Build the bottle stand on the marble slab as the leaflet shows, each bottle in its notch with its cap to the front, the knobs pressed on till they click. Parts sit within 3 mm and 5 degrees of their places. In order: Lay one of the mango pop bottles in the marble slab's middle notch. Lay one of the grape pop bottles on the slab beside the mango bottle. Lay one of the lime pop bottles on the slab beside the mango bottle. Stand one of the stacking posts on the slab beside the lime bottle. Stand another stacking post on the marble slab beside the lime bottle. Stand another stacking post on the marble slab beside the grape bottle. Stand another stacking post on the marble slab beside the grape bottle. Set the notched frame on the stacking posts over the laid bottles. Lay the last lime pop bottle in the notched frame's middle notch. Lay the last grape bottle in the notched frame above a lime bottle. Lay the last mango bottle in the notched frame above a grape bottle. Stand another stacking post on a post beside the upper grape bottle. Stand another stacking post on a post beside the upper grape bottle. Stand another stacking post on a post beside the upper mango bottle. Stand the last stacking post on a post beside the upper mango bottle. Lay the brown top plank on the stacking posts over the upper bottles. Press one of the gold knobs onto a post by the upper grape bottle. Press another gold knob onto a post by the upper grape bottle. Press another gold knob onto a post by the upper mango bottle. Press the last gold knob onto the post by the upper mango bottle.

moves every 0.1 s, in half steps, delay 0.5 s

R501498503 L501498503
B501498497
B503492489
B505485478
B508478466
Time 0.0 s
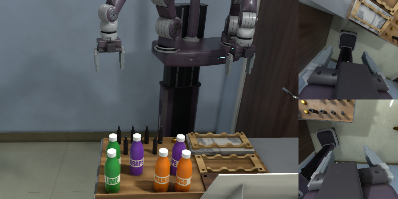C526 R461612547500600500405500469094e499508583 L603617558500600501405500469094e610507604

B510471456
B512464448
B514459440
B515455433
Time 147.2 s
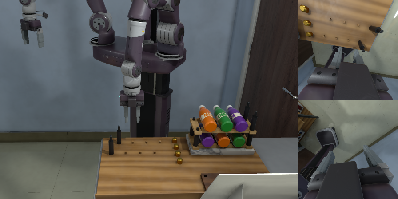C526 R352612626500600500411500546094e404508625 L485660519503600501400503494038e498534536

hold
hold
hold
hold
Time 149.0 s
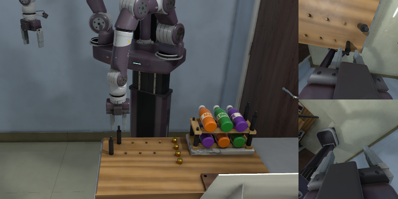C526 R352612626500600500411500546094e404508625 L474670518502600501400502494038e487545534

L502498501499500502462
hold
L504500501500500500500
hold
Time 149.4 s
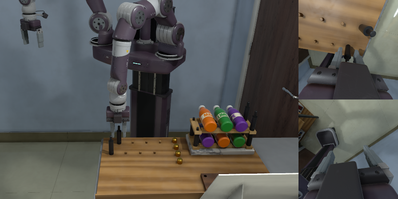C526 R352612626500600500411500546094e404508625 L474678518502600501400502494038e485552532

hold
hold
L502480501
L502462501
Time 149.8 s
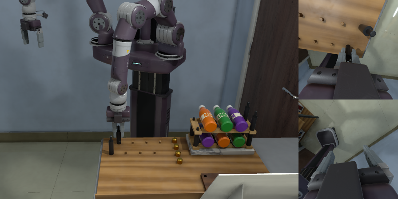C526 R352612626500600500411500546094e404508625 L474677518501600501400501494020e485552532

L504464501
L503478503
L504488501
hold
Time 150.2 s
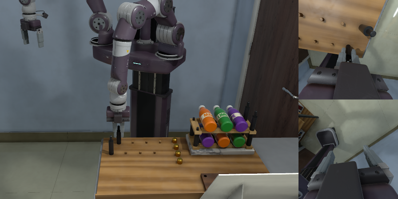C526 R352612626500600500411500546094e404508625 L474677518501600501400501494019e485552532

hold
L502500501
L504498501
L521490498
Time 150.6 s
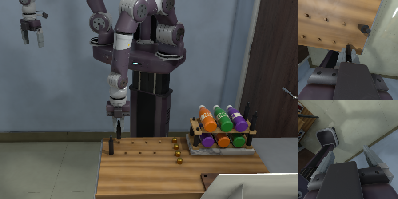C526 R352612626500600500411500546094e404508625 L474671518501600501400501494019e487546534

L544482495
L569474492
L590468488
L597464486
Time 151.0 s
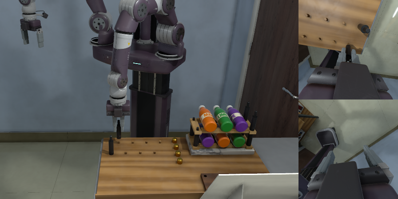C526 R352612626500600500411500546094e404508625 L474671518501600501400501494019e487546534

L598462487
L598462487
L600462489
L600462487
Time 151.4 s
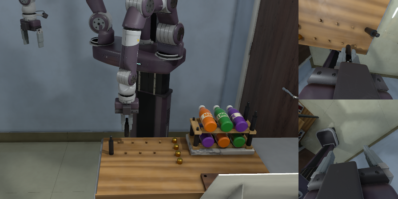C526 R352612626500600500411500546094e404508625 L485666517500600501400500494019e493542533

L598462487
L598462487
L600460487
L600462489
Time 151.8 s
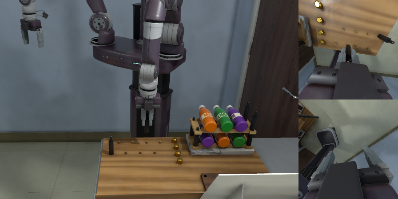C526 R352612626500600500411500546094e404508625 L506658514500600501400500494019e509533531

L597462486
L592464487
L583468490
L563486492
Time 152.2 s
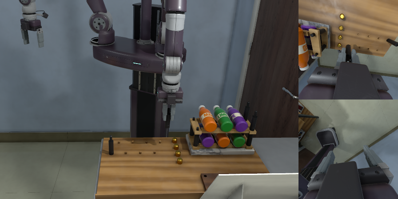C526 R353612626500600500411500546094e404508625 L527650510499600501400499494019e525526533

L544506493
L525520495
L507526498
L500518500
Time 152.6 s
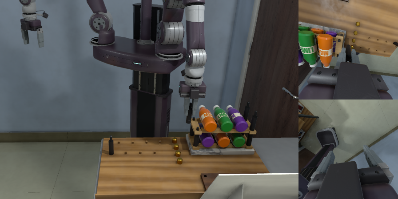C526 R353612626500600500411500546094e404508625 L547642508499600501400499494019e537522538

hold
hold
hold
hold
